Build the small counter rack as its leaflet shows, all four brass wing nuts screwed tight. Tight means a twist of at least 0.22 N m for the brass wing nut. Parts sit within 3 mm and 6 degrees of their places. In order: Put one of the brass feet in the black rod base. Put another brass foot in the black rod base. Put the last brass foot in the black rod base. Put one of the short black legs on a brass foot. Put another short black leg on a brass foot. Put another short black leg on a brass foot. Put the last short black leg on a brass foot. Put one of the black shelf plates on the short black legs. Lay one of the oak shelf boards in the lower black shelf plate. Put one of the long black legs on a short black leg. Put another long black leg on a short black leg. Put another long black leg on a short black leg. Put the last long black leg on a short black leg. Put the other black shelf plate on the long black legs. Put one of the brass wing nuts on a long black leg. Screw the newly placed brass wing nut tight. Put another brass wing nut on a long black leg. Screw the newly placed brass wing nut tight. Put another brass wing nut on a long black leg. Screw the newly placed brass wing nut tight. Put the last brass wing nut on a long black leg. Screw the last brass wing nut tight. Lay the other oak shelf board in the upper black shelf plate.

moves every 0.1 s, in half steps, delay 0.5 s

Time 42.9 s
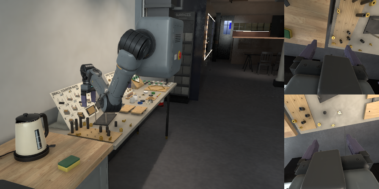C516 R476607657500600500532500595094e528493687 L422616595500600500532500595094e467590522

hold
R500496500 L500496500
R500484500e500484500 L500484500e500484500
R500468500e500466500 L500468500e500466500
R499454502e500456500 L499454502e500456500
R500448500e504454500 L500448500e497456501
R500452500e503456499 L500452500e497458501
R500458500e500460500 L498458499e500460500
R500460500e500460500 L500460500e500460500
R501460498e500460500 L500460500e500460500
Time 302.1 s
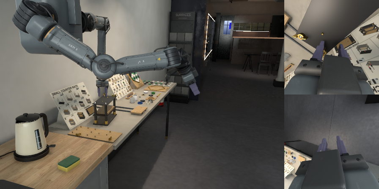C516 R574576531551581529503532405034e466540484 L423635708500600501407500463048e429491691

L512500544
L524500530
L534500512
L541500496
L540500478
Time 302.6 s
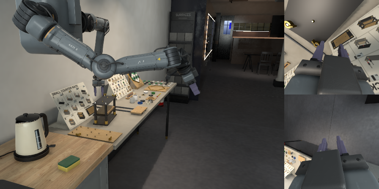C516 R573576531551581529503532405034e466540484 L414635715500600500407500463048e428494691

L534498460
L522500448
L508500445
L490500457
L476500470
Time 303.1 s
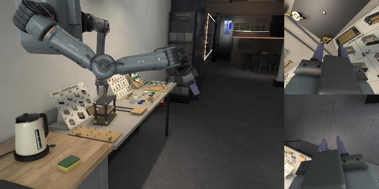C516 R573576531551581529503532405034e466540484 L420635720499600500407499463048e429495691

L463500489
L460498507
L460498527
L469500543
L481500550
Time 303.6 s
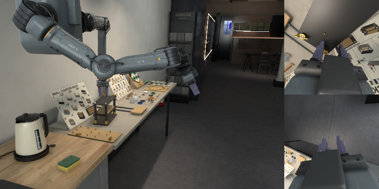C516 R573576531551581529503532405034e466540484 L424635709500600501407500463048e429491691

L492500553
L512500542
L528500527
L537500511
L542500494
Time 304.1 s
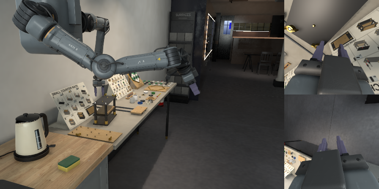C516 R574576531551581529503532405034e466540484 L415635712500600500407500463048e429493691

L540498473
L533498458
L522500448
L505502448
L484502461
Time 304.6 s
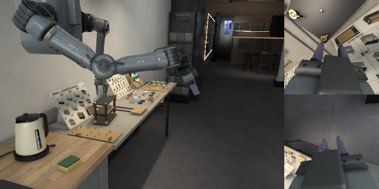C516 R573576531551581529503532405034e466540484 L418635721499600500407499463047e429496691

L472500473
L465500491
L459500509
L462500527
L469498543
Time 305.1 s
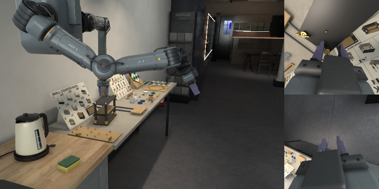C516 R574576531551581529503532405034e466540484 L425635711500600501407500463048e429492691

L483498551
L499498554
L518500540
L528500525
L535498509
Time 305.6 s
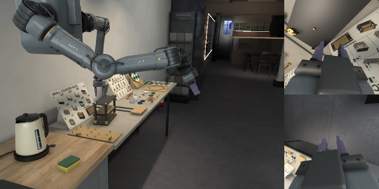C516 R573576531551581529503532405034e466540484 L416635710500600500407500463048e429493691

L541498489
L539500471
L530500454
L518500447
L501500451
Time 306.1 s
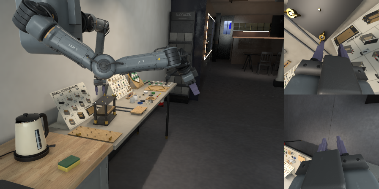C516 R573576531551581529503532405034e466540484 L416635721499600500407499463047e428496691

L500500474
L513500501
L517500527
L508500543
L500500535
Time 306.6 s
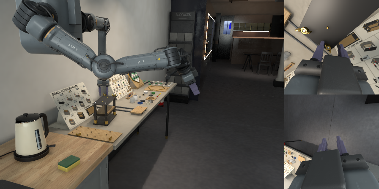C516 R574576531551581529503532405034e466540484 L424635713500600500407500463048e429492691

L497500516
hold
L500500500500500500460
L500500500500500500460
L500500500500500500460
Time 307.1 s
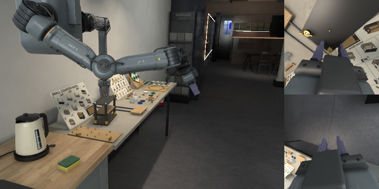C516 R573576531551581529503532405034e466540484 L426635715500600500407500463048e429492691

hold
L500500500500500500460
L500500500500500500469
hold
hold
hold
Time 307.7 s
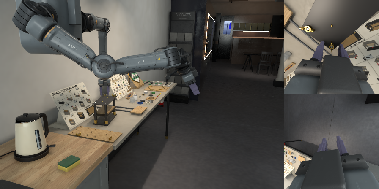C516 R573576531551581529503532405034e466540484 L426635717500600500407500463046e429493691

hold
L502500501500546500500
L502500501500592500500
L502500501500606500500
L502500501501606498500
L502500501501606498500
L502500501500608500500
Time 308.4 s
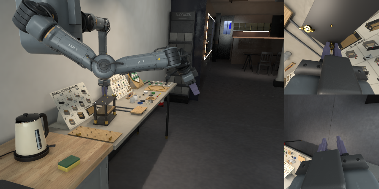C516 R573576531551581529503532405034e466540484 L426635717500600500407500463015e429493691

L504500502500608500500
L504500502500606500500
L504500500501592498500
L504500500499578497500
L504500500498572499500
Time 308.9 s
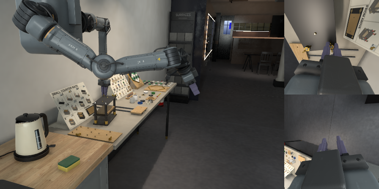C516 R573576531551581529503532405034e466540484 L426635717500600500422499562015e430493691

L504500500500572500500
L504500500500572500500
L504500500498572499500
L504500500498572499500
L504500500499568497500
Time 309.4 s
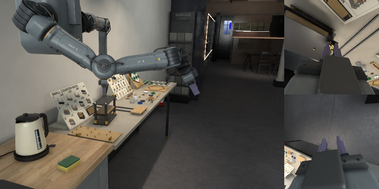C516 R573576531551581529503532405034e466540484 L426635717500600500491500600015e430493691

L504500500499552497500
L500500500500494500500
hold
hold
hold
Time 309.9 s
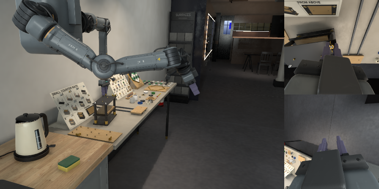C516 R573576531551581529503532405034e466540484 L426635717499600500555500584015e431493691

hold
L500500500500498500521
hold
hold
hold
hold
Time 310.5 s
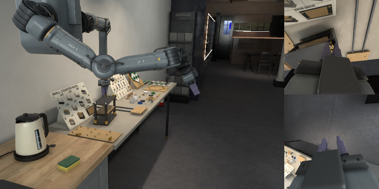C516 R573576531551581529503532405034e466540484 L426635717500600500563500578015e431493691

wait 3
L496478494500500500514
L491460485500496500500
L483468478500484500500
L477490468500472500500
L472506460500464500500
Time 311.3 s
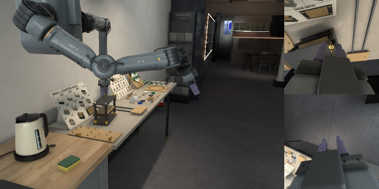C516 R573576531551581529503532405034e466540484 L426635717500600500562500578036e431493691

L467514455500462500500
L464518452500464500500
L464518452500464500500
L465518455500464500500
L467518455500464500500
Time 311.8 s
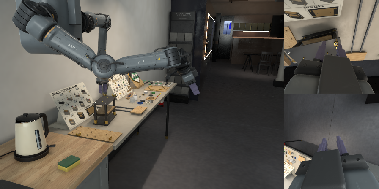C516 R573576531551581529503532405034e466540484 L422629712500600500553500585046e432487690

L468518454500464500500
L468518454500464500500
L468518454500464500500
L465518455500464500500
L465518455500464500500
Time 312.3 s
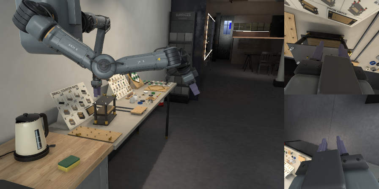C516 R573576531551581529503532405034e466540484 L413633700500600500520500598050e430490691

L465518455500464500500
L468518452500464500500
L471518451500464500500
L475518450500464500500
L478516449500464500500
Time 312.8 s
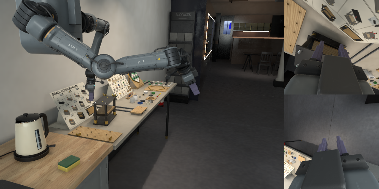C516 R573576531551581529503532405034e466540484 L404638687499600500485500599050e428497691

L483518449501464498500
L487518449500464500500
L492518447500464500500
L497518446500464500500
L498518443500464500500
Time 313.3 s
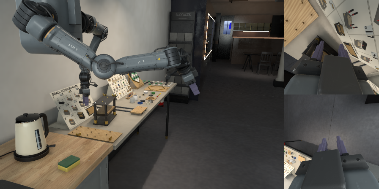C516 R573576531551581529503532405034e466540484 L395643674499600500452500588050e425506690

L503518442500464500500
L505516443500464500500
L506516444500464500500
L506516444500464500500
L507518442500464500500
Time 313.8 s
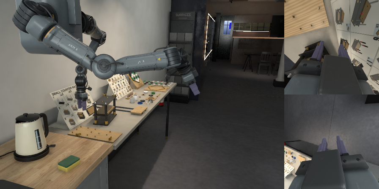C516 R573576531551581529503532405034e466540484 L392648659500600500425500566050e422515689

L507518442500464500500
L507520442500466500500e494540482
L506520444500466500500
L508518445500464500500
L506516444500462500500
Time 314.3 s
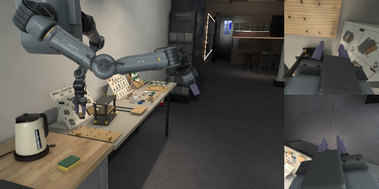C516 R573576531551581529503532405034e466540484 L394653642500600500406500533050e419526685

L507516442500464500500
L510518441500464500500
L509518443500464500500
L506516450500468500500
L505512458500474500500
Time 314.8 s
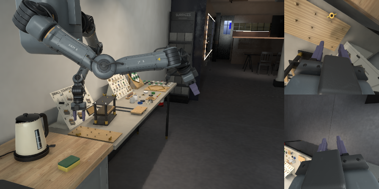C516 R573576531551581529503532405034e466540484 L396659626500600500400500499050e416537680

L503508473500484500500
L502506486500492500500
hold
hold
hold
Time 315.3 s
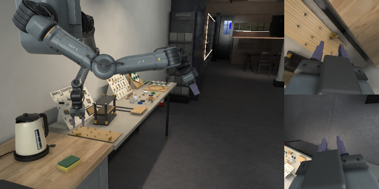C516 R573576531551581529503532405034e466540484 L398663612500600500405500469050e412545674

L500522500
L500544500
L499546497
L497538501
L500526500
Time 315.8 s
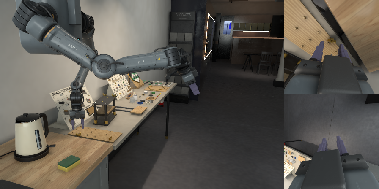C516 R573576531551581529503532405034e466540484 L398664608500600500408500461050e410547672

L500514500
L500506500
hold
hold
L500500500500500500460
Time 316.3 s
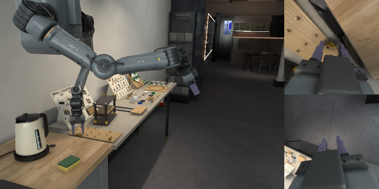C516 R573576531551581529503532405034e466540484 L398674608500600500408500461050e409552668

L500500500500500500460
L500500500500500500460
hold
hold
L500500500500500500462
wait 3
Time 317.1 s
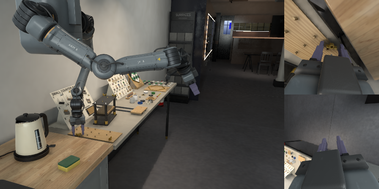C516 R573576531551581529503532405034e466540484 L398676608500600500408500461050e408553667

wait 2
L501474503
L506446507
L514428523e523452542
L524420534500496500500
L534418543500494500500
L534422547500494500500
L540428554500494500500
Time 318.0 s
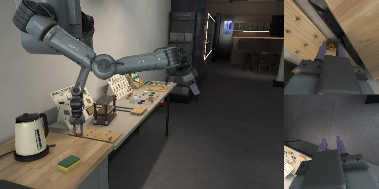C516 R573576531551581529503532405034e466540484 L398673608500600500408500461035e409552668

L547432559500494500500
L550440562500494500500
L552448566500494500500
L556458572500494500500
L557464576500494500500
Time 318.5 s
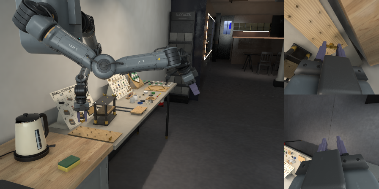C516 R573576531551581529503532405034e466540484 L405652618500600500409500458035e416534681

L557466576499494502500
L557468574499494502500
L556470572500496500500
L552474568500496500500
L536488552500496500500
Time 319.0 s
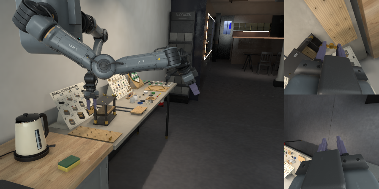C516 R573576531551581529503532405034e466540484 L419636636500600500412500453035e427509690

L523504532
L512512514
L506510502
hold
hold
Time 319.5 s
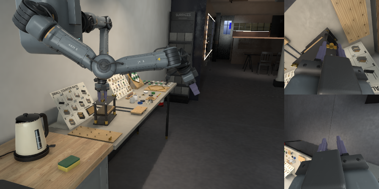C516 R573576531551581529503532405034e466540484 L434628656499600500414499449035e434489690

hold
hold
hold
L498500499
hold
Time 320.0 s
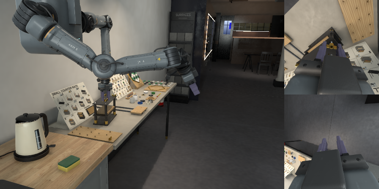C516 R573576531551581529503532405034e466540484 L437629660500600500415500448035e434489690

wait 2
L500504500
L500508500499500497500
L500510500
L500510500
L502510501
L502508501
L500500500
hold
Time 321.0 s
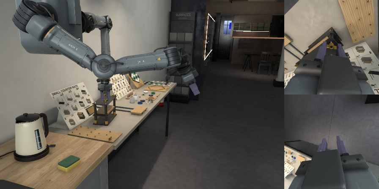C516 R573576531551581529503532405034e466540484 L437631660500600499415500448035e434490690

hold
hold
hold
hold
hold
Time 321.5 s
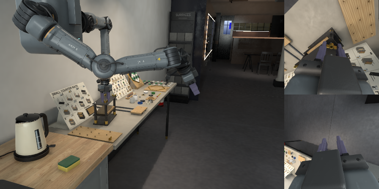C516 R573576531551581529503532405034e466540484 L437632660501600499415500448035e433492690

L502498501
L502496501
L502496501498500499500
L502498501497500497500
L501502503497500497500
L500508500
L501510498
L501510498
L502510501
L500512500
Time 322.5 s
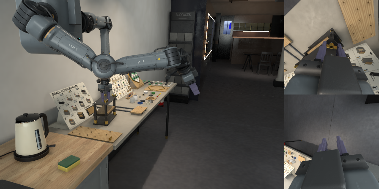C516 R573576531551581529503532405034e466540484 L437631660502600498415501448035e433491690

L500500500
hold
hold
hold
hold
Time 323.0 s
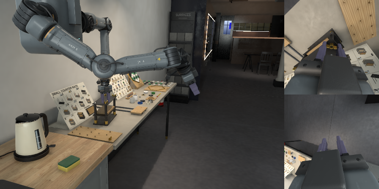C516 R573576531551581529503532405034e466540484 L437634660502600497415500448035e433493690

hold
L500500500500500500515
L501500498500500500513
hold
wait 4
L506500492502500501500
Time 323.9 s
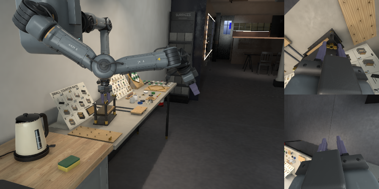C516 R573576531551581529503532405034e466540484 L437634660502600498415501448035e433493690

L512502481505500504500
L511504468505500504500
L503504462
L485504463
L467504471
L457504484
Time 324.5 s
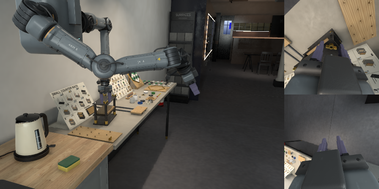C516 R573576531551581529503532405034e466540484 L438634658502600498415500448048e433494690

L459502500
L461500520
L464498534
L473498543
L483500551
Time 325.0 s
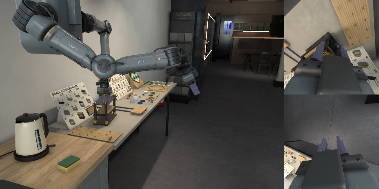C516 R573576531551581529503532405034e466540484 L436635650500600500415500448048e432499690

L503500545
L518500534
L532500518
L542498505502498501500
L546498485
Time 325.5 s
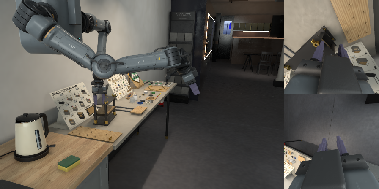C516 R573576531551581529503532405034e466540484 L425635657500600500415500448048e432495690

L543500466
L531502452
L518502447
L496500457
L480500465
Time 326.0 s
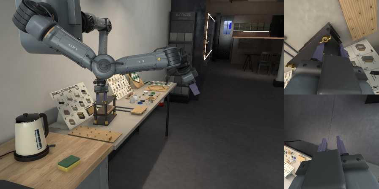C516 R573576531551581529503532405034e466540484 L430635662499600500415499448047e433494690

L467500481
L460500498
L460500518
L461500536
L473500547
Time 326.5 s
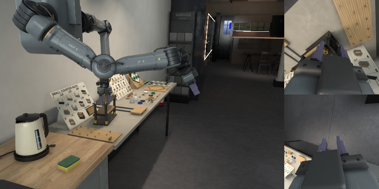C516 R574576531551581529503532405034e466540484 L437635652500600501415500447048e432498690

L484500554
L505500544
L519500532
L532500516
L542500503
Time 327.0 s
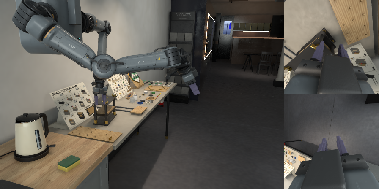C516 R574576531551581529503532405034e466540484 L428635653500600500415500448048e431498690

L545498482
L539498464
L529500452
L514500447
L494500458
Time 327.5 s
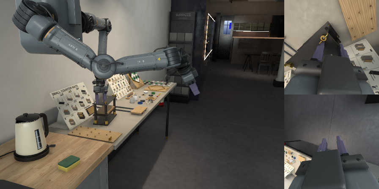C516 R573576531551581529503532405034e466540484 L429635662499600500415499448047e432494690

L479500467
L468500484
L459500500
L458500521
L462500538
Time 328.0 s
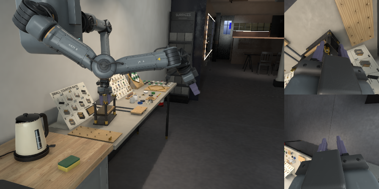C516 R573576531551581529503532405034e466540484 L437635654499600501415500447048e432498690

L475500548
L486500553
L510500543
L523498532
L535498515
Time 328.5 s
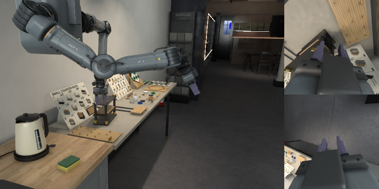C516 R573576531551581529503532405034e466540484 L429635651500600500415500447048e431498690

L542498498
L544498478
L539498460
L527500451
L510500450
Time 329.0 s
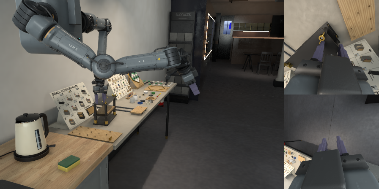C516 R573576531551581529503532405034e466540484 L427635662499600500415499448047e432494690

L489500460
L477500468
L465500485
L458502506
L460500528
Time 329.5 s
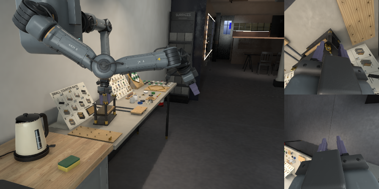C516 R574576531551581529503532405034e466540484 L437635656499600500415500447048e433497690

L465500542
L477500549
L489500552
L511500541
L524500530
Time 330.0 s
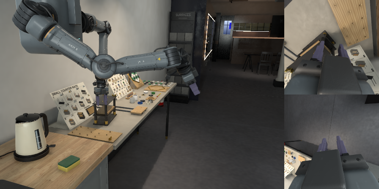C516 R573576531551581529503532405034e466540484 L431635650500600500415500447048e432499690

L536498513
L543498496
L541500476
L537500459
L524500449
